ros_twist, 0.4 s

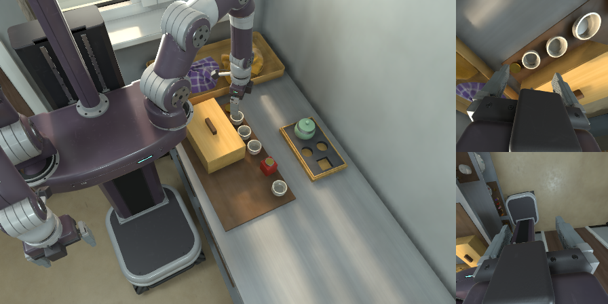R 304 -171 312, 0 0 -100, 0 -100 0, 94. L -44 479 128, 0 0 -100, 70 -72 0, 91. Base. Camera 663 34 1107, -46 27 -85, 46 88 3

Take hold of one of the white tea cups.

right_twist: {linear: {x: 0.000, y: 0.001, z: 0.000}, angular: {x: 0.00, y: 0.00, z: 0.00}}
right_gripper: {position: 0.094}
left_twist: {linear: {x: -0.001, y: -0.004, z: -0.038}, angular: {x: 0.00, y: -0.02, z: 0.02}}
left_gripper: {position: 0.091}
cmd_vel: {linear: {x: 0.000, y: 0.000}, angular: {z: 0.000}}
